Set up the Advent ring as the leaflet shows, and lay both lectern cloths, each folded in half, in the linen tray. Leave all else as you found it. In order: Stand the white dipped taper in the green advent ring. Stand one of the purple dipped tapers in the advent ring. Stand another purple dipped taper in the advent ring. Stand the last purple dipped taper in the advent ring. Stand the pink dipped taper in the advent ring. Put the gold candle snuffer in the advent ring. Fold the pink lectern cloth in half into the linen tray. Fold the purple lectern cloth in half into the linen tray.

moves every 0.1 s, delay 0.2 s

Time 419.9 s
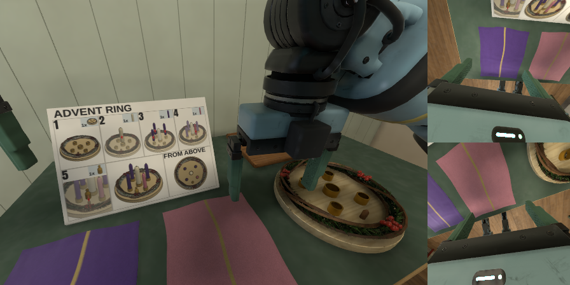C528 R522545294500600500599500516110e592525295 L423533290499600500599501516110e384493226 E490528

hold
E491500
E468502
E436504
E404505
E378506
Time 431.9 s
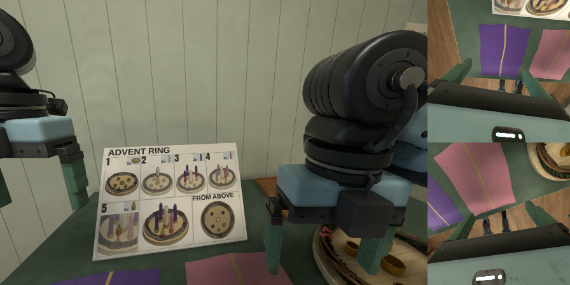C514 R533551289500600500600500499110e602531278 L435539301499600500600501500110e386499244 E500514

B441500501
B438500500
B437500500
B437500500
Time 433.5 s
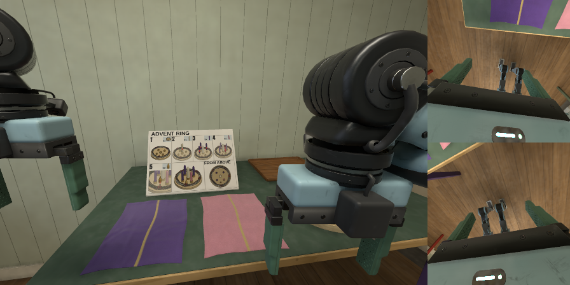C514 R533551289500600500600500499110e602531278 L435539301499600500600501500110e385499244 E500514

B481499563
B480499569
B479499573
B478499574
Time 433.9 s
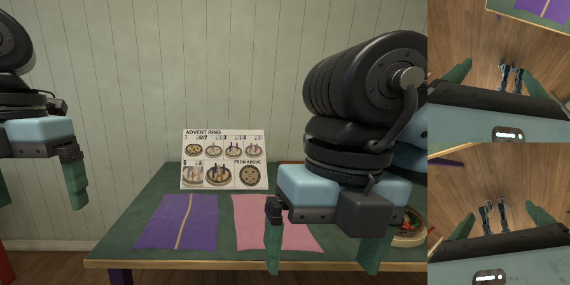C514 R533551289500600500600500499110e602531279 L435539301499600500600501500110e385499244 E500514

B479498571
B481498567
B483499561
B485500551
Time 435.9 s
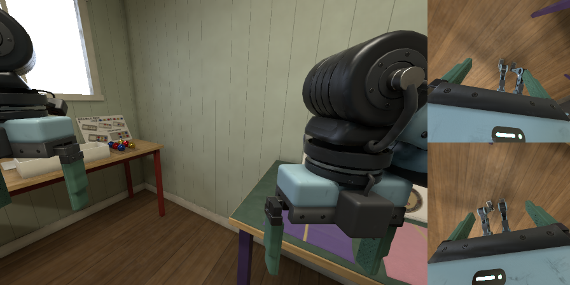C514 R533551289500600500600500499110e602531279 L435539301499600500600501500110e386499245 E500514

B500500551
B500500554
B500500558
B500500561
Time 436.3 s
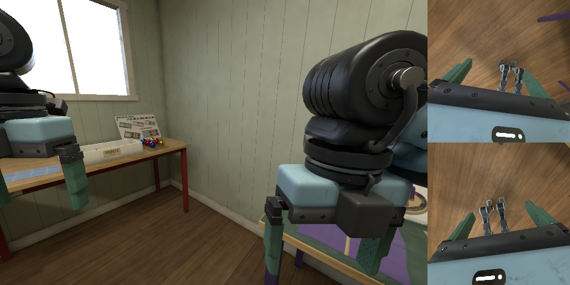C514 R533551289500600500600500499110e602531279 L435539301499600500600501500110e386499245 E500514

B500500564
B500500566
B500500569
B500500571
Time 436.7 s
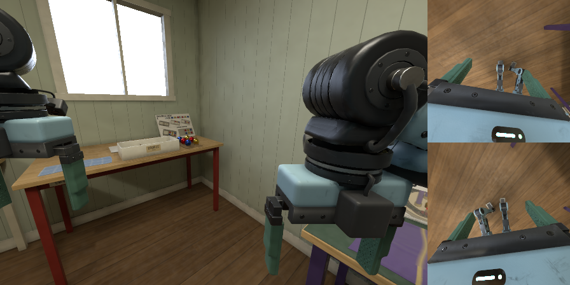C514 R533551289500600500600500499110e602531279 L435539301499600500600501500110e386499245 E500514

B500500573
B500500576
B500500578
B500500580
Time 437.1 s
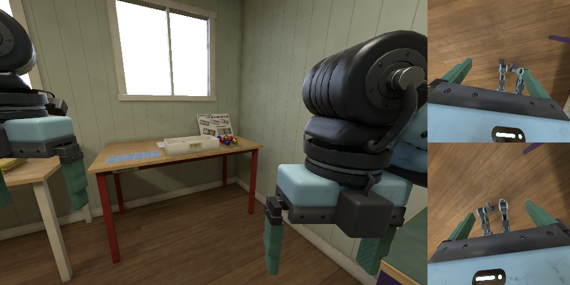C514 R533551289500600500600500499110e602531279 L435539301499600500600501500110e386499245 E500514

B500500581
B500500583
B500500584
B500500584
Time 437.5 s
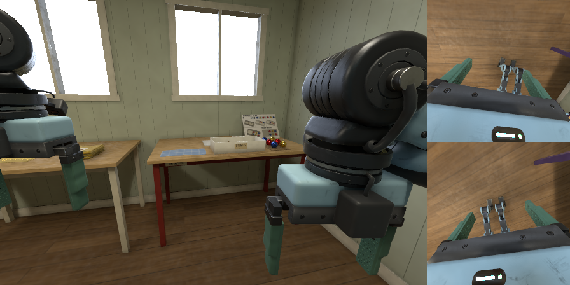C514 R533551289500600500600500499110e602531279 L435539301499600500600501500110e386499245 E500514

B500500584
B500500585
B500500586
B500500586
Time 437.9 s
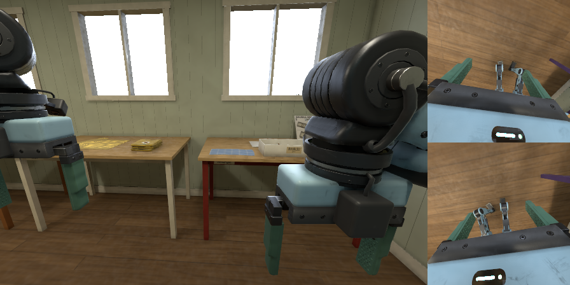C514 R533551289500600500600500499110e602531279 L435539301499600500600501500110e386499245 E500514

B500500586
B500500585
B500500584
B500500583
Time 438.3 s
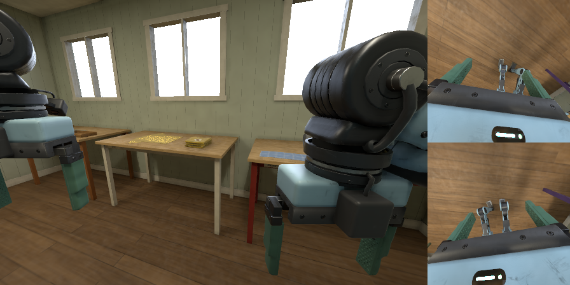C514 R533551289500600500600500499110e602531279 L435539301499600500600501500110e385499245 E500514

B500500583
B500500582
B500500580
B500500579
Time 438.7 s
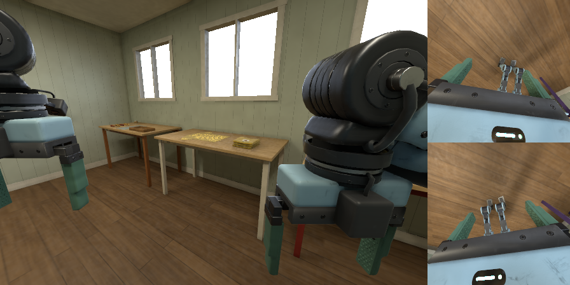C514 R533551289500600500600500499110e602531279 L435539301499600500600501500110e386499245 E500514

B500500577
B500500575
B500500573
B500500570
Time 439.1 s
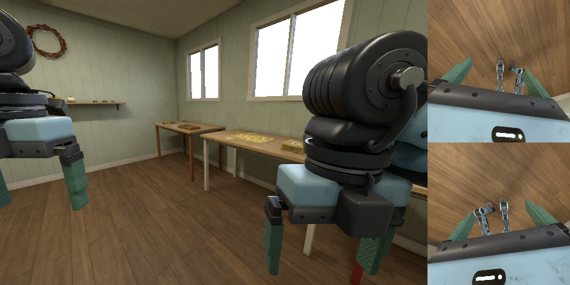C514 R533551289500600500600500499110e602531279 L435539301499600500600501500110e386499245 E500514

B500500568
B500500565
B500500563
B500500560
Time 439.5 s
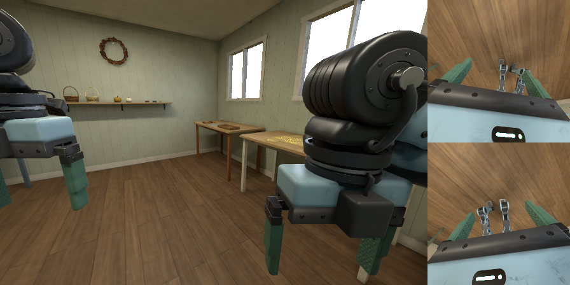C514 R533551289500600500600500499110e602531279 L435539301499600500600501500110e386499245 E500514

B500500557
B500500553
B500500550
B500500546
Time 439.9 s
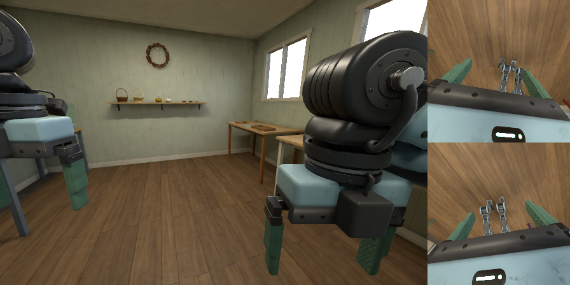C514 R533551289500600500600500499110e602531279 L435539301499600500600501500110e386499245 E500514

B500500542
B500500538
B500500535
B500500532
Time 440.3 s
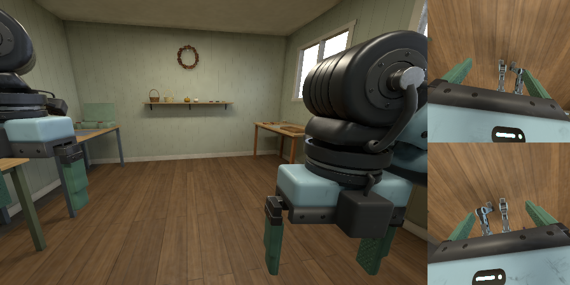C514 R533551289500600500600500499110e602531279 L435539301499600500600501500110e386499245 E500514

B500500527
B500500523
B500500519
B500500515
